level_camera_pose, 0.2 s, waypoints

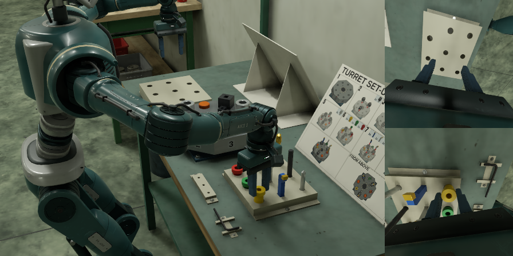R 144 732 1015, 0 100 0, -83 0 -56, 33. L -101 586 1692, 0 100 0, -95 0 -33, 61. Base. Camera 798, -2 47 88, 100 4 0
R536683504500600500417500444033 L475646673500600500405500467061 B500500500

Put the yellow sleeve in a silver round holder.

R535674507500600500417500444023 B499500500
